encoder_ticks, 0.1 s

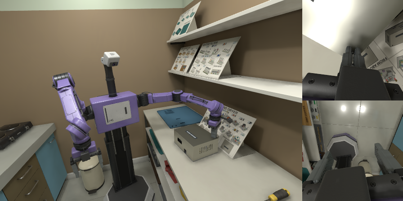R joints 156 7 4 103 7 -64 24, 500 -250 214, 0 0 -100, -1 -100 0, 94. L joints 98 63 77 62 -51 -105 -131, 562 529 134, 0 0 -100, -30 96 0, 7. Torso joints 787. Base. Camera 1103 -207 682, -85 43 -30, 47 88 -8
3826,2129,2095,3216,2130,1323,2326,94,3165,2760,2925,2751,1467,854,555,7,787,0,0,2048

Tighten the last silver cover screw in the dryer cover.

3825,2129,2095,3215,2130,1323,2325,94,3176,2757,2908,2750,1474,858,679,22,787,0,0,2048
